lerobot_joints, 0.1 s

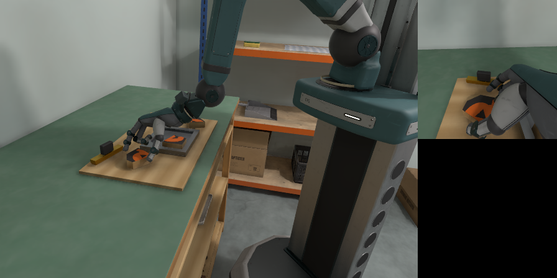R joints 23 45 127 -44 55, 568 -176 40, 59 29 -76, 44 -90 0, 47, tips 15 4 124, 15 89 125, 6 43 74. Torso joints 655. Base. Camera 741 448 378, -47 -77 -42, -86 50 5
{"j1.pos": 23.0, "j2.pos": 44.7, "j3.pos": 126.8, "j4.pos": -44.4, "j5.pos": 55.3, "grip.pos": 49, "thumb_x.pos": 15.3, "thumb_y.pos": 4.4, "thumb_z.pos": 124.3, "index_x.pos": 15.5, "index_y.pos": 89.1, "index_z.pos": 125.4, "middle_x.pos": 6.3, "middle_y.pos": 43.2, "middle_z.pos": 73.8, "t1.pos": 655.0, "forward.pos": 0.0, "left.pos": 0.0, "turn_left.pos": 0.0}

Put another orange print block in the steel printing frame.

{"j1.pos": 23.0, "j2.pos": 46.0, "j3.pos": 126.4, "j4.pos": -45.2, "j5.pos": 55.2, "grip.pos": 31, "thumb_x.pos": 15.3, "thumb_y.pos": 16.7, "thumb_z.pos": 124.3, "index_x.pos": 15.5, "index_y.pos": 76.6, "index_z.pos": 125.4, "middle_x.pos": 6.3, "middle_y.pos": 43.5, "middle_z.pos": 73.5, "t1.pos": 655.0, "forward.pos": 0.2, "left.pos": 0.0, "turn_left.pos": 0.0}
